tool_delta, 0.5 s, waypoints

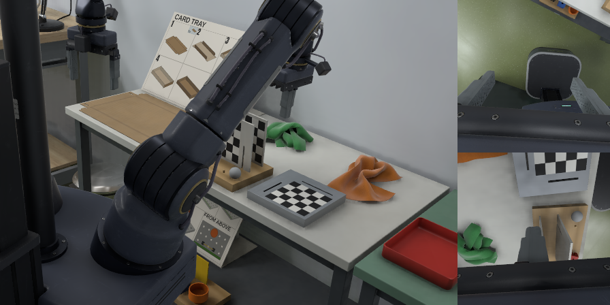R 171 475 1236, -5 100 5, -70 0 -72, 0. L -298 429 1256, 0 100 0, 90 0 -44, 110. Camera 660, 3 43 90, 100 -7 0

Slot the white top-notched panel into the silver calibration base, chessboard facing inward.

R360513513500508503526 L500499500
